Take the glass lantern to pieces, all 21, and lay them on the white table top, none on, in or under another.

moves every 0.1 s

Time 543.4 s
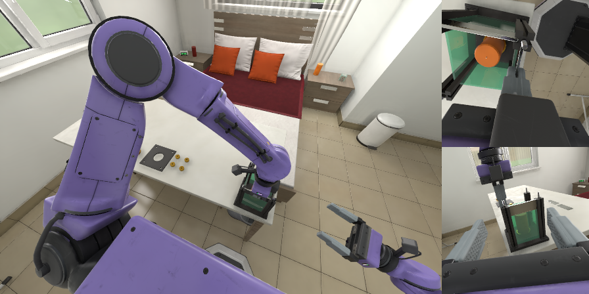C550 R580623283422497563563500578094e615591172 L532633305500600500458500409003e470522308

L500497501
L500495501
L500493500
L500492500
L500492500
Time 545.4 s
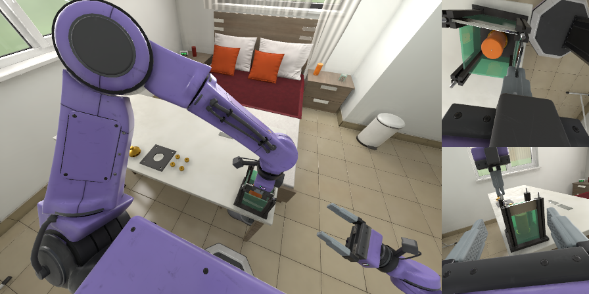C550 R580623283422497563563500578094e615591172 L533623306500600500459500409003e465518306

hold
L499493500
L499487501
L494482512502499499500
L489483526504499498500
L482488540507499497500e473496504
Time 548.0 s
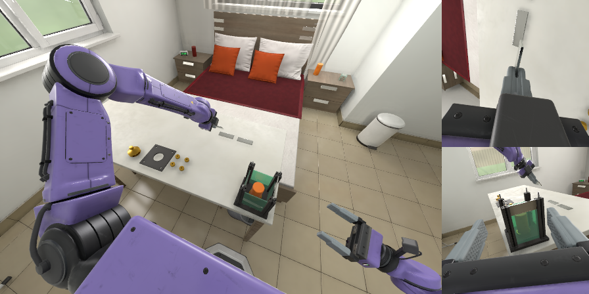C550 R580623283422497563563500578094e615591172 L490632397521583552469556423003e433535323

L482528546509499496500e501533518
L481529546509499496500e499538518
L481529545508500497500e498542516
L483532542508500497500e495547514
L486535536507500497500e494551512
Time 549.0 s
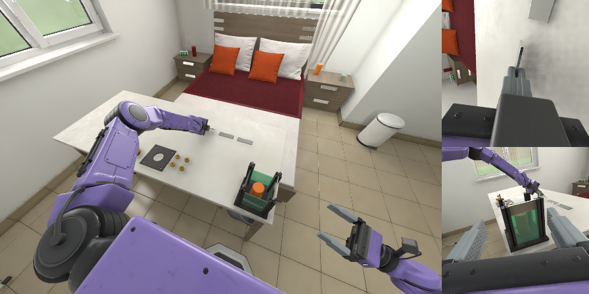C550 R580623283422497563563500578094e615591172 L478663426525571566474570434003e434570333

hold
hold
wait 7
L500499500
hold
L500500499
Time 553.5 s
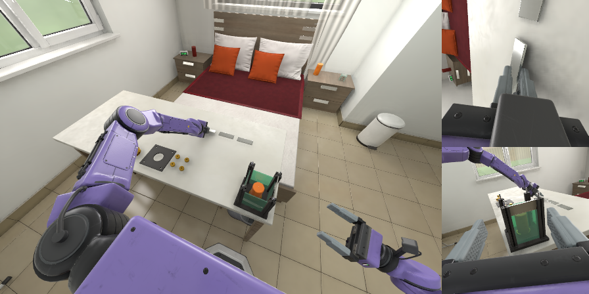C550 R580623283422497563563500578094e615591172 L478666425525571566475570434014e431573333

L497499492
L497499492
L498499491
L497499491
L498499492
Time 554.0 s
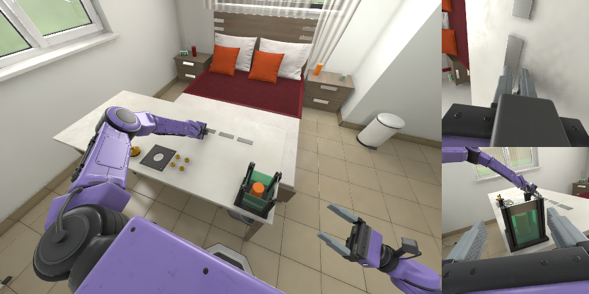C550 R580623283422497563563500578094e615591172 L476666421525571566475570434014e425573332

L498499493
L499499495
L499500497
hold
hold
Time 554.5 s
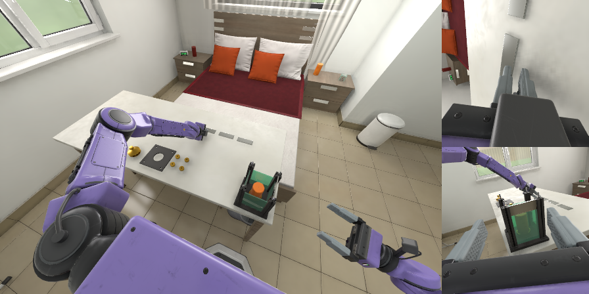C550 R580623283422497563563500578094e615591172 L476666419525571566475570434014e423573331

hold
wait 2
L499493500
L499484500
L500469499
L504458496499498500500
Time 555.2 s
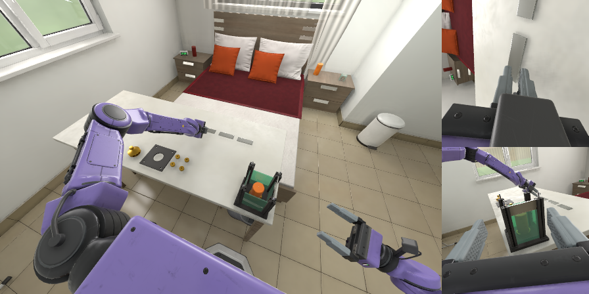C550 R580623283422497563563500578094e615591172 L476659419525571566475570434014e422569330

L511456486496493499500
L519460476493488497503
L523468468491484497500
L524473464490482496500
L524476463489482496500
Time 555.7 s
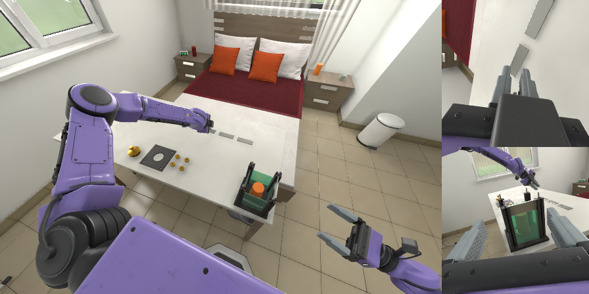C550 R580623283422496563563500578094e615591172 L484642407516577562493563423017e421554328

L525477463489482496500e512480498
L526478464489482497500e515481498
L527479465489481496504
L527480465489481496500
L527479464489481496500
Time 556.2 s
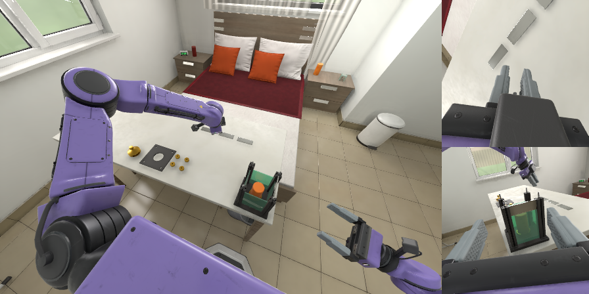C550 R580623283422497563563500578094e615591172 L496632391505586552520550416021e428545327

L528477463489482496500
L528476463489482496500e523480495
L529475462489482496500e523482495
L530476459489481497503e524482493
L531480455490481496500e525482492
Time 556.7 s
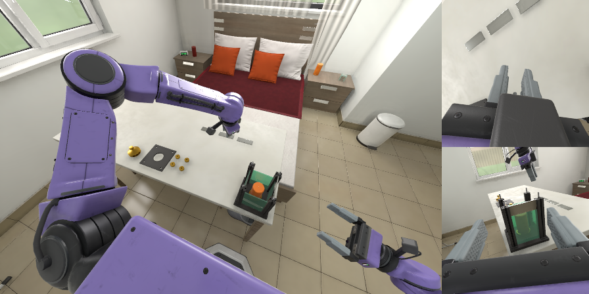C550 R580623283422496563563500578094e615591172 L508622374498593537547534418024e438536325

L531484451490482496500e526483491
L532489448490483496500e527485491
L532493447490485497500e528487491
L533497448491485497500e529490491
L532499448491485497500e529492491
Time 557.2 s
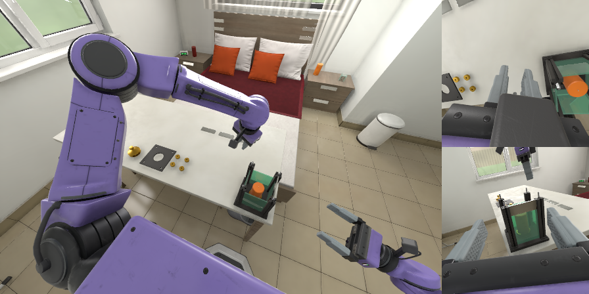C550 R580623283422497563563500578094e615591172 L523618351495597524568520429024e450529320

L532499447491485496500e528493490
L533498447491485496500e527493489
L534498447491485496500e528495489
L536498447491485497500e530497488
L537499448491485497500e530499488
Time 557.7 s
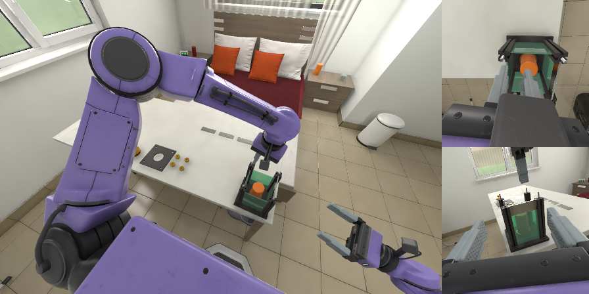C550 R580623283422497563563500578094e615591172 L538617328497599510583508445024e463526315

L537502450492486496500e530501488
L532512457493488497500e528505491
L526521465494491497500e527510495
L516524478496495498500e520511499
L508521489e512509501
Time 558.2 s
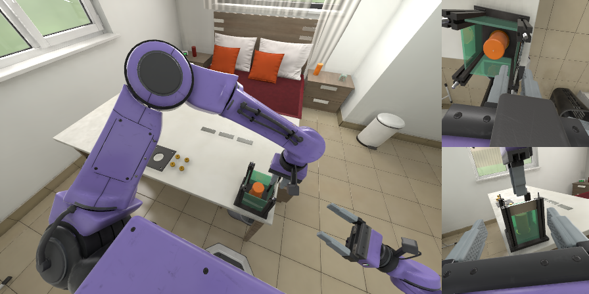C550 R580623283422496563563500578094e615591172 L550624312499600501591501458024e476529312

L503513497
hold
hold
hold
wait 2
L499500501
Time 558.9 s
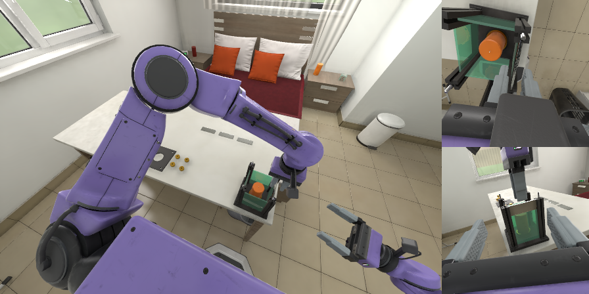C550 R580623283422497563563500578094e615591172 L550626311500600500591500458024e477530312

hold
hold
hold
L500501500
L500504500500499500495
L500508500
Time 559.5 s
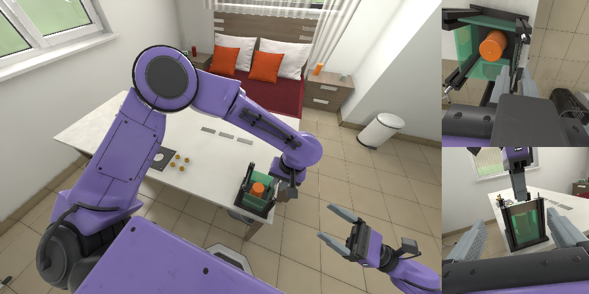C550 R580623283422497563563500578094e615591172 L550627312500600500591500458019e477530312

L500511500500499500495
L500513501
L500513501
L500510501
L500507501
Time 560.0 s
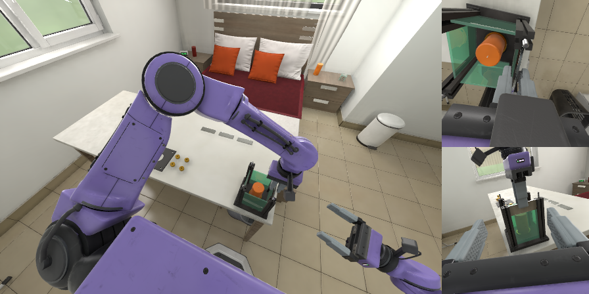C550 R580623283422497563563500578094e615591172 L550632312500600500591500459015e479532312

hold
hold
hold
L500500500500500500491
hold
hold
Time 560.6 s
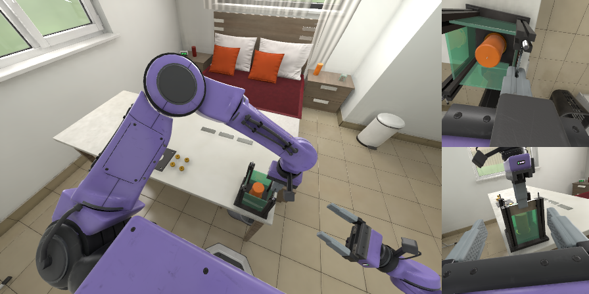C550 R580623283422496563563500578094e615591172 L550633312500600500591500459003e480533312

hold
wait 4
L500498500
L499496500
L499494500
L499493500
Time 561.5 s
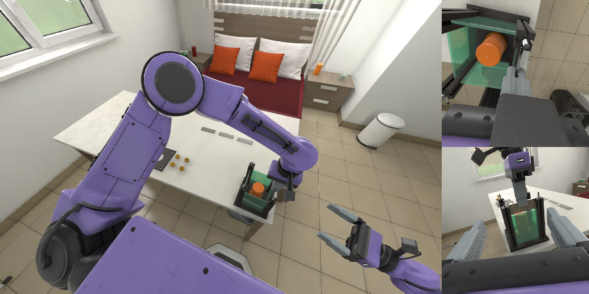C550 R580623283422496563563500578094e615591172 L550632312500600500591500459003e479532312

L500492500
L500492500
L500493501
L500493500e497500502
L500493500
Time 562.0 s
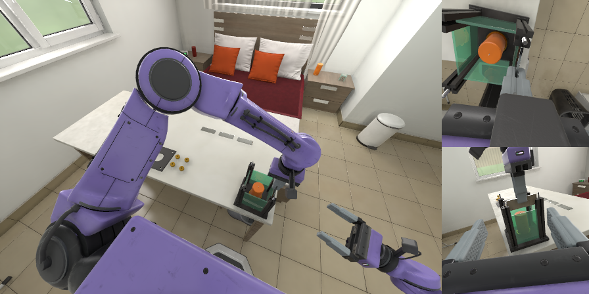C550 R580623283422496563563500578094e615591172 L550628312500600500591500459003e478531312

L500493500
L500493500
L500493500
L499494500
L499493500
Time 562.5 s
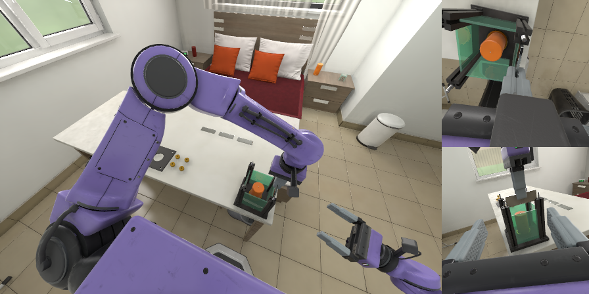C550 R580623283422496563563500578094e615591172 L550625312500600500591500459003e477530312

L499493500
L500493500
L501495500
hold
L501499501
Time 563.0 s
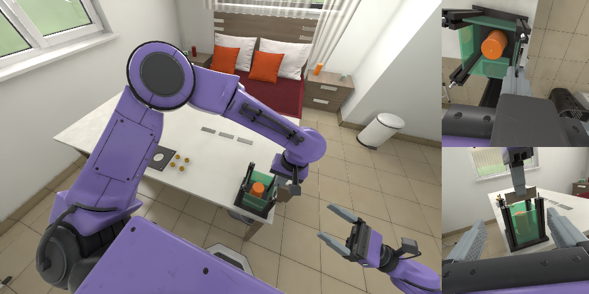C550 R580623283422496563563500578094e615591172 L551623312500600500591500459003e476529311

hold
hold
hold
L499493499
L497486501
L489479506501500501500
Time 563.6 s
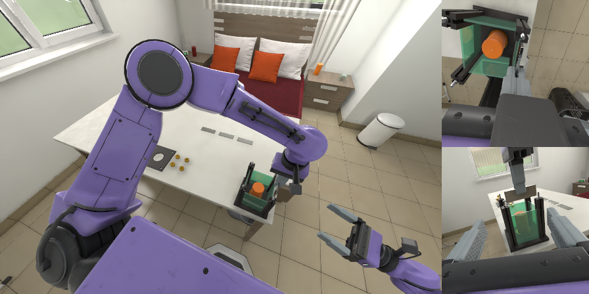C550 R580623283422496563563500578094e615591172 L551622312500600500591500459003e475528311

L479478514501500503500
L467484522502500505500e475491504
L459493529502499506500e472494507
L454499532502499507500e471496508
L452501533503499507500e472495506
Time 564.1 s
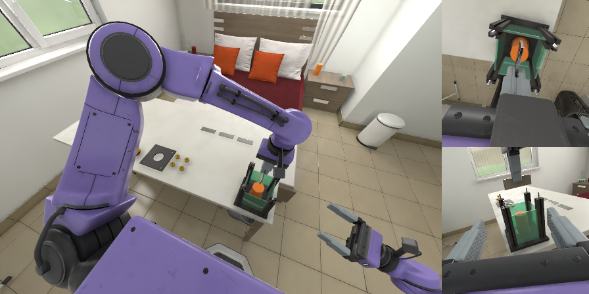C550 R580623283422497563563500578094e615591172 L536615322493600503591507460003e465524313

L452501532503500507500e472495505
L451500531503500508500e473496504
L452500532503500508500e474498503
L452502533503499508500e475499503
L452501533503499507500e475499502
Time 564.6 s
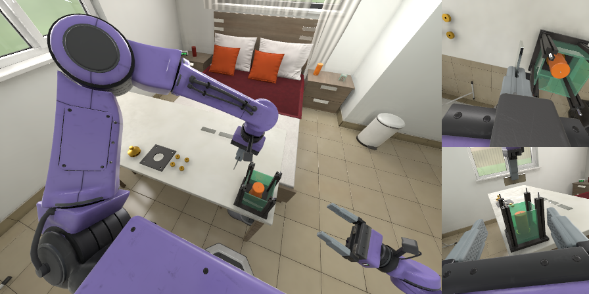C550 R580623283422497563563500578094e615591172 L515615336483598507590519461003e452523315

L452499532503499507500e475499501
L452499532503500507500e476500501
L453499533503500508500e478502501
L454500534503500508500e480502501
L454500534503499508500e481503501
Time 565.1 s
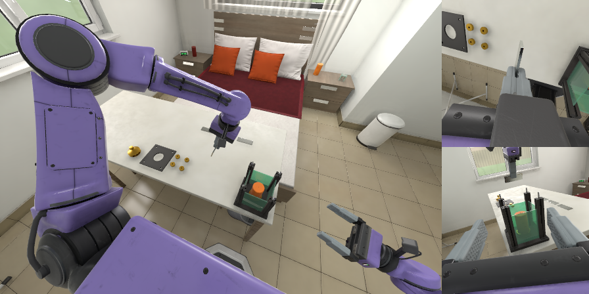C550 R580623283422497563563500578094e615591172 L494615351472595511588530462003e441523315

L453500534503499507500e480503501
L452499534504499507500e480504501
L452502533504500507500e481506501
L452505532503500507500e483508503
L453511531503500507500e484510505
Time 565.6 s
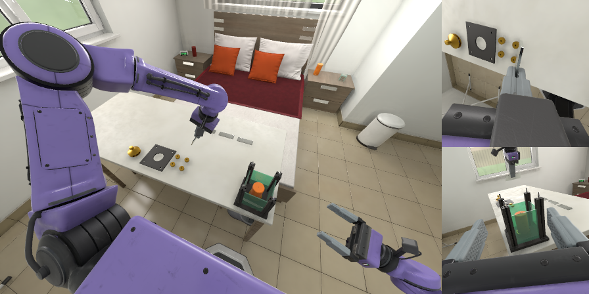C550 R580623283422497563563500578094e615591172 L472616366463592515584540464003e432525316

L454515530503499507500e486512507
L455519529503499506500e488514507
L455520529503500506500e488515507
L455520529503500506500e489517508
L455520529503500506500e490517509
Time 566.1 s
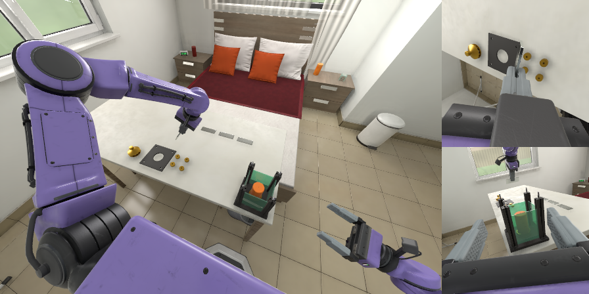C550 R580623283422497563563500578094e615591172 L452624379454587518580549467003e426532319

L456520529503500506500e492518509
L456520529503500506500e493518509
L456519529503500506500e494519509
L455519528503500506500e494519508
L455519528503500506500e495520508
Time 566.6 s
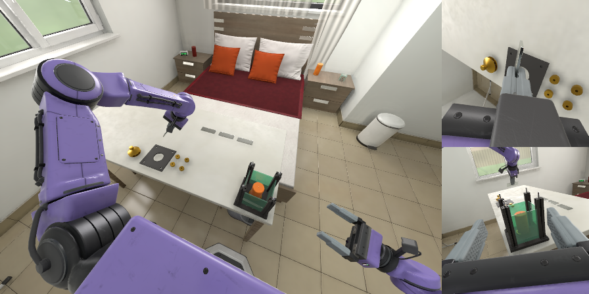C550 R580623283422497563563500578094e615591172 L434632390447582520576557469003e422540323

L454518528503500506500e496522509
L454518529503500506500e497523509
L454519530503500506500e499525509
L455519530503500506500e502527510
L457520529504500506500e504530511
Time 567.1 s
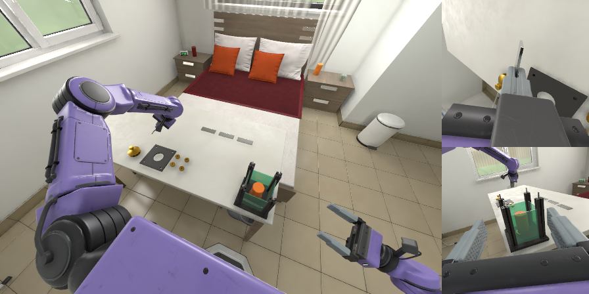C550 R580623283423497563563500578094e615591172 L411641404439576523570565472003e421551327

L460524527504500505500e506532510
L464530523503500505500e509537510
L475537516e511539509
L487542509
L496537504
